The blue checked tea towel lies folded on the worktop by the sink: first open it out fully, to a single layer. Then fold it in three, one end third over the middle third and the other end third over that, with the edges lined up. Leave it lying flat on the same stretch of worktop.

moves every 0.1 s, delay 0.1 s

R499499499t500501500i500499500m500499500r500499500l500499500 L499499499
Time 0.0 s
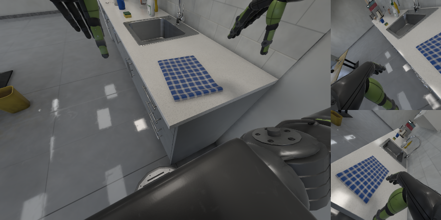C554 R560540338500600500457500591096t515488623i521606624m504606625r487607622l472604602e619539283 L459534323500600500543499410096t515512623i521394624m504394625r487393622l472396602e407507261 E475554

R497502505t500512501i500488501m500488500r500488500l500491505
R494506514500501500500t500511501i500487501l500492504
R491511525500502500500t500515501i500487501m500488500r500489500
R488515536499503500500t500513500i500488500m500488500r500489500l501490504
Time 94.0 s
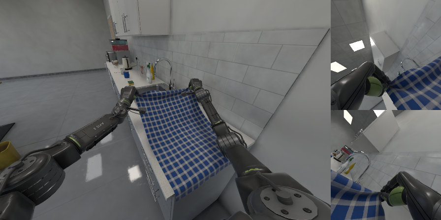C533 R545581448497557582498418557000t519543624i522553627m506544624r487547622l473549609e565596323 L454576404506547588496588453000t512455623i522450626m504449627r488453622l472451610e424571279 E472533

R497496501 L498495500
R499497499 L499496498
hold
hold
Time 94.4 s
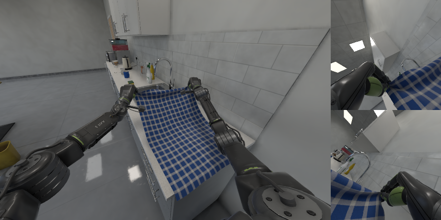C533 R544580449497558582498418558000t519543624i522553627m506544624r487547622l473549609e564594325 L454575406506547588496588453000t512455623i522450626m504449627r488453622l472451610e426570279 E472533

hold
hold
hold
hold
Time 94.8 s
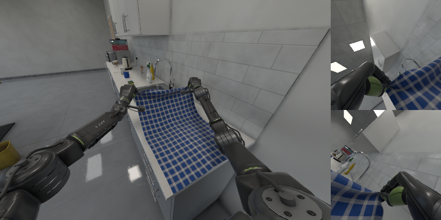C533 R544580449497558582498418557000t519543624i522553627m506544624r487547622l473549609e564594325 L453575406506547588496588453000t512455623i522450626m504449627r488453622l472451610e426570279 E472533

hold
hold
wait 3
R504499491501499501500 L504498489499504500500e490496497
R510501483501498501500 L509500479498508500500e477494494
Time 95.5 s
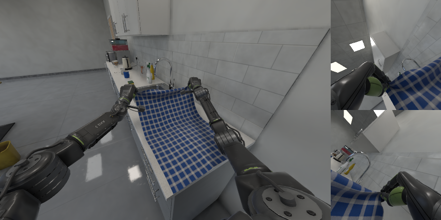C533 R544580449497558582498418557000t519543624i522553627m506544624r487547622l473549609e564594325 L453575406506547588497588453000t512455623i522450626m504449627r488453622l472451610e426570279 E472533

R515507475500498500500 L514505468497509500500
R517515469500498500500 L518512461497509501500
R517526467500497500500 L519522461498510501500
R517534469500497499500 L518532464498510500500e481521486
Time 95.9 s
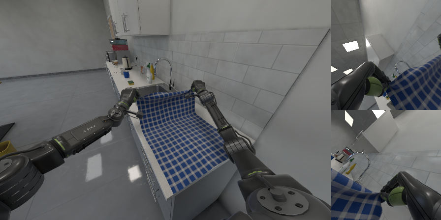C533 R550584440494557582497418557000t519543624i522553627m506543624r487547622l473549609e575601317 L460578394517550585490587451000t512455623i522450626m504449627r488453622l472451610e412569274 E472533

R517538470 L517537466498510500500
R517538469500498500500 L517537467498510501500
R516536469500497500500 L516537466497510501500
R516532471500497500500 L517537466497510501500e493529485
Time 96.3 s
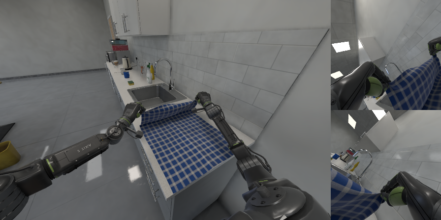C533 R557600426491557581494418557000t518543624i522553627m506543624r487547622l473549609e585611303 L468594379528553580482585450000t512455623i522450626m504449627r488453622l472451610e405579268 E472533

R515531472500498500500 L517537467498510501500e496531484
R515530474500498500500 L516537467498511501500e498533483
R514529475500497500500 L516536468498511501500e500534481
R513528476 L515535469498510501500e504536480
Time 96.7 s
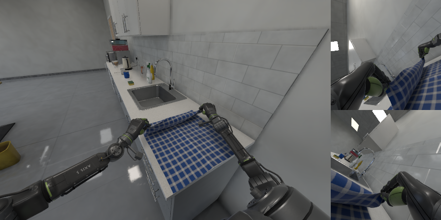C533 R563614415488557581492418557000t518543624i522553627m506543624r487547622l473549609e590617289 L476611365539556573473583451000t511455623i522450626m504449627r488453622l472451610e402592261 E472533

R511524480500498499500 L514529474498509501500e506530483
R509519485499497499500 L510523480499507501500e502512492
R506513491499497500500 L506516486500505500500e500502498
R504507495500498500500 L503509492
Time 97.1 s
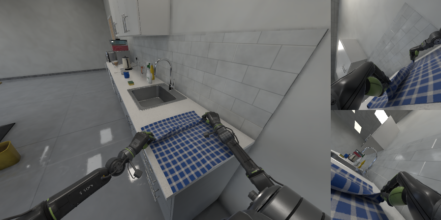C533 R568625406485558580489419557000t518543624i522553627m506543624r487547622l473549609e594618281 L482625354547559566466581452000t511455623i522450626m504449627r488453622l472451610e403603254 E472533

L501504495
hold
L500498498
hold
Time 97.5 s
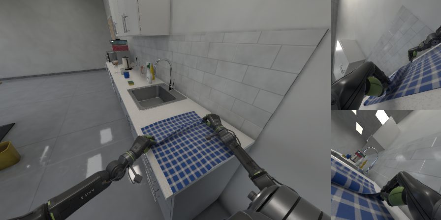C533 R569628405483558580489419557000t518543624i522553627m506543624r487547622l473549609e595618279 L483627352549558565465581453000t511455623i522450626m504449627r488453622l472451610e403604253 E472533

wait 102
Rt501527485i497480491m499497497r500504500l499503501
Rt498507496i498496497m499510501r500510501l497510501
Rt497487501i499511500m499525504r499518500l499516501
Rt497481501i499513499m500522503r500518500l500515500
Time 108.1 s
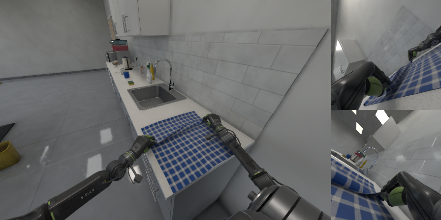C533 R569628405483558579489419557000t518544623i522555627m504544623r487550622l472552610e595618279 L483627352549559565465581453000t511455623i522450626m504449628r488453622l472451610e403604254 E472533

Rt497478502i500515499m500517501l501510499
Rt499489501i500508499m500507499r501506499l501507499
Rt500497500i500502499m500503499
Ri500498500m500501500l501503500
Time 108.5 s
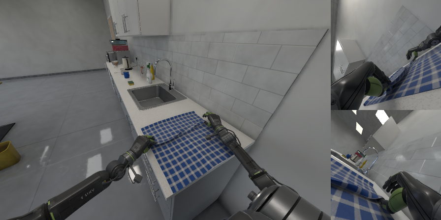C533 R569628405483558580488419557029t515524624i521570626m504568625r487568622l472568609e595618279 L483627352549559565465581453000t511455623i522450626m504449628r488453622l472451610e403604253 E472533

Rt500501500
hold
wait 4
R503498492
R508496484
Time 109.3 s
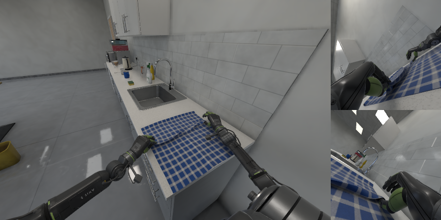C533 R569628405483558580488419557028t515525625i521568626m504569625r488568621l473571609e595618279 L483627352549559565465581453000t511455623i522450626m504449628r488453622l472451610e403604254 E472533

R511491476496500499500
R512485473490501498500
R507482479485501497500
R500483489483500496500
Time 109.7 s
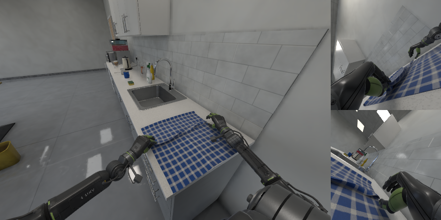C533 R574625396485564575488423563028t515525625i521568626m504569625r488568621l473571609e603612272 L483627352549559565465581453000t511455623i522450626m504449628r488453622l472451610e403604254 E472533

R495485497483500496500
R493486501483500496500e521439525
R493485502483500497500
R491485502483499497500
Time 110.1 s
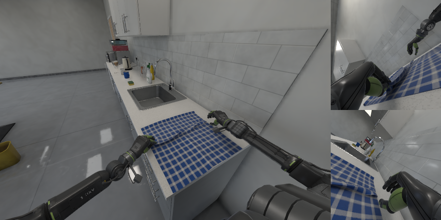C533 R574620393489582556485443581028t515525625i521568626m504569625r488568621l473571609e616588278 L483627352549559565465581453000t511455623i522450626m504449628r488453622l472451610e402604254 E472533

R492488501486499497500
R494492500491500498500
R497495500495500499500
hold
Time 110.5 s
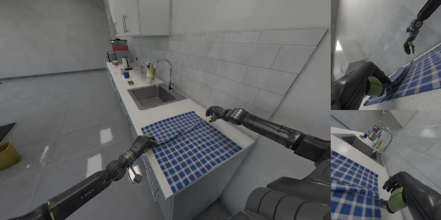C533 R571616394493592538482461590028t515525625i521568626m504569625r488568621l473571609e617572287 L483627352549559565465581453000t511455623i522450626m504449628r488453622l472451610e403604253 E472533

hold
R500498498
hold
Rt500503500i500497500m500498500r500499500l500498500
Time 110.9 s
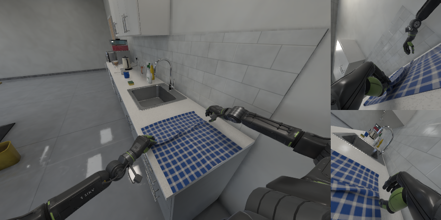C533 R571616394493593537482463591028t515525625i521568626m504569625r488568621l473571609e616571288 L483627352549559565465581453000t511455623i522450626m504449628r488453622l472451610e402604253 E472533

R493498497499499500500t500506500i500494500m500495500r500496500l500495500
R483498494497497500500m500495500
R471497491495494499500t500505500i500495500m500495500r500496500l500495500
R460497488493491499500t500502500i500498500m500499500r500495500l500496500
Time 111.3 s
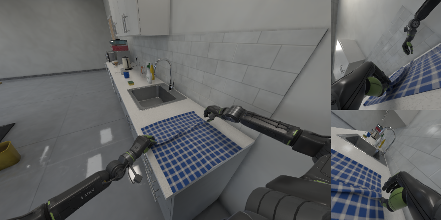C533 R566615392492594533479466592018t515531625i521563626m504564625r488565621l473566609e616570289 L483627352549559565465581453000t511455623i522450626m504449628r488453622l472451610e402604253 E472533

R454497487492490499500t501509497i500495498m500498499
R454497486491491500500t500502500i500498500m500499500
R454497486491491500500t500507498i500496499m500497499
R455499486492490500500t501510497i500494498m500496499
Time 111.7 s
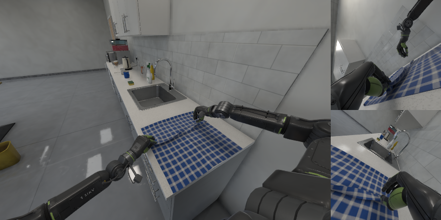C533 R547615387489597520466478591009t515536624i521559625m504562625r488561621l473563609e612561298 L483627352549559565465581453000t511455623i522450626m504449628r488453622l472451610e403604253 E472533

R454500486492490500500t500497500i500502500m500499500
R454502485491490499500t499494502i500504501
R455505485491491499500m500501501
R457510484492491500500e468477524
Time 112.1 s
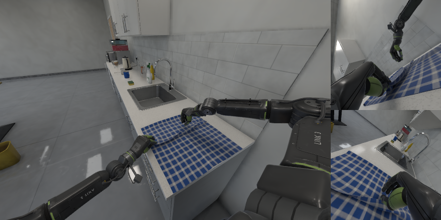C533 R527616380488599505452490587009t515535624i521560625m504560625r488561621l473563609e602549309 L483627352549559565465581453000t511455623i522450626m504449628r488453622l472451610e403604253 E472533

R461516484493491500500t500499500e465480523
R466522485493492500500e464485522
R477523489495495500500e470491517
R491519495e483498510
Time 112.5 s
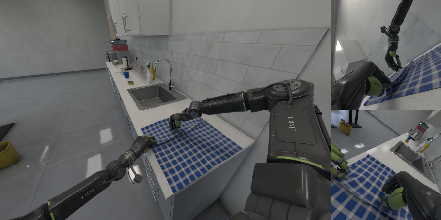C533 R511625374489599492442500581012t515534624i521560625m504560625r488561621l473563609e587540319 L483627352549559565465581453000t511455623i522450626m504449628r488453622l472451610e403604253 E472533

R506512496e500503501
R517504495e512504494
R522499495
R523498496
